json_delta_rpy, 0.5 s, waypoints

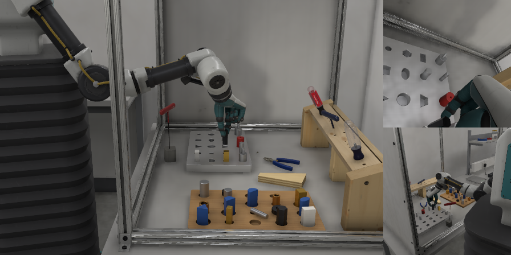R 552 -222 875, 0 0 -100, 71 70 0, 3, tips 15 34 124, 16 59 125, 7 45 63, -10 43 56, -22 42 51. Base. Camera 170 -1442 1315, 21 92 -32, 97 -22 -1

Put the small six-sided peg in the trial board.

{"arm": {"position": {"x": -0.4, "y": 0.0, "z": -20.8}, "rotation": {"roll": 0.0, "pitch": -0.2, "yaw": 0.2}, "grip": 0.00, "thumb": {"thumb_x": 1.1, "thumb_y": 13.7, "thumb_z": -4.3}, "index": {"index_x": 1.9, "index_y": -13.1, "index_z": -4.9}, "middle": {"middle_x": -0.1, "middle_y": -0.5, "middle_z": 0.2}, "ring": {"ring_x": 0.2, "ring_y": -0.5, "ring_z": 0.1}, "little": {"little_x": 0.6, "little_y": -0.7, "little_z": 0.1}}, "base": {"forward": -0.2, "left": -0.1, "turn_left": 0.0}}
